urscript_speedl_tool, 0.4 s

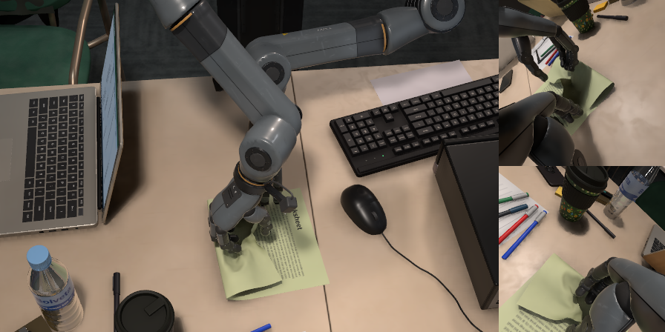R 0 1145 686, 33 94 6, -91 33 -26, 40, tips 17 19 124, 26 76 125, 6 75 125, -15 75 121. L 17 1177 849, 1 99 16, 0 -16 99, 96, tips 17 13 122, 29 -106 123, 6 -108 124, -18 -107 121. Camera 1202, 0 81 59, 100 0 0

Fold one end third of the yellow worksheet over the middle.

speedl(in_tool([0.078, -0.046, 0.038, 0.12, -0.08, -0.44]), a=5) # right
rq_move(147) # right
set_thumb([0.000, 0.000, 0.000]) # right
set_index([0.000, 0.000, 0.000]) # right
set_middle([0.000, 0.000, 0.000]) # right
set_ring([0.000, 0.000, 0.000]) # right
speedl(in_tool([0.000, 0.000, 0.000, 0.00, 0.00, 0.00]), a=5) # left
rq_move(0) # left
set_thumb([0.000, 0.000, 0.000]) # left
set_index([0.000, 0.000, 0.000]) # left
set_middle([0.000, 0.003, 0.002]) # left
set_ring([0.000, 0.000, 0.000]) # left
